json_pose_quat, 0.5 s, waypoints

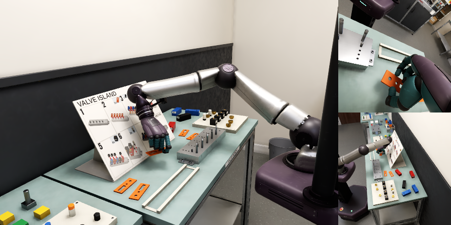R 428 342 51, 0 -1 -100, -100 -1 0, 16, tips 17 24 107, 18 67 108, 7 45 63, -10 43 56, -22 42 51. Base. Camera -300 829 472, 77 -57 -29, -60 -80 -3
{"arm": {"position": [0.428, 0.342, 0.051], "rotation": [0.002, 0.712, -0.703, 0.001], "gripper": 0.016, "thumb": [0.017, 0.024, 0.107], "index": [0.018, 0.067, 0.108], "middle": [0.007, 0.045, 0.063], "ring": [-0.010, 0.043, 0.056], "little": [-0.022, 0.042, 0.051]}, "base": [0.000, 0.000, 0.000]}

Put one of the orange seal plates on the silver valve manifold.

{"arm": {"position": [0.446, 0.165, 0.088], "rotation": [0.009, 0.441, -0.897, 0.006], "gripper": 0.001, "thumb": [0.018, 0.033, 0.104], "index": [0.019, 0.057, 0.104], "middle": [0.007, 0.044, 0.063]}}
